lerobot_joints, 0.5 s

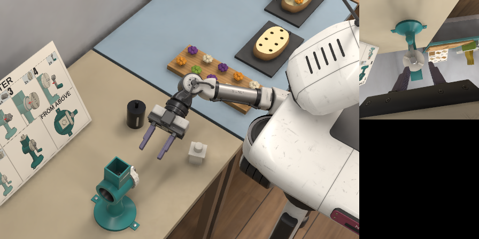R joints 95 70 -96 129 -47 67 106, 545 37 174, -7 93 -37, -99 -10 -6, 48. Torso joints 664. Base. Camera 54 907 1532, 28 -57 -77, -83 -55 11
{"j1.pos": 95.3, "j2.pos": 70.1, "j3.pos": -95.9, "j4.pos": 129.2, "j5.pos": -47.3, "j6.pos": 66.5, "j7.pos": 106.4, "grip.pos": 43, "t1.pos": 664.1, "forward.pos": 0.0, "left.pos": 0.0, "turn_left.pos": 0.0}

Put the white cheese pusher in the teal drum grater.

{"j1.pos": 97.5, "j2.pos": 82.0, "j3.pos": -90.1, "j4.pos": 132.0, "j5.pos": -50.7, "j6.pos": 74.8, "j7.pos": 106.3, "grip.pos": 46, "t1.pos": 663.0, "forward.pos": 0.0, "left.pos": 0.0, "turn_left.pos": 0.0}
